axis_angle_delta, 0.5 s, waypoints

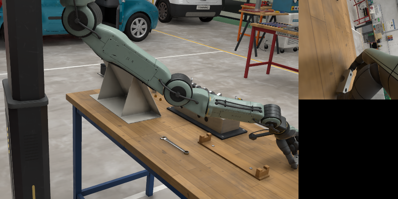R 837 -343 882, 35 -43 -83, 78 63 0, 42, tips 20 14 149, 19 99 150, 8 52 86, -13 49 76. Base. Camera -233 -1195 1549, 41 84 -35, 91 -42 7

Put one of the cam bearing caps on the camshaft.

position: -0.2 1.1 7.7; rotation: 0.52 -0.77 -0.36 0.1; gripper: 2.7; thumb: 0.1 2.5 -0.3; index: 0.2 -2.4 -0.3; middle: 0.1 0.0 -0.7; ring: 0.0 0.1 -0.6
base: 0.0 0.0 0.0
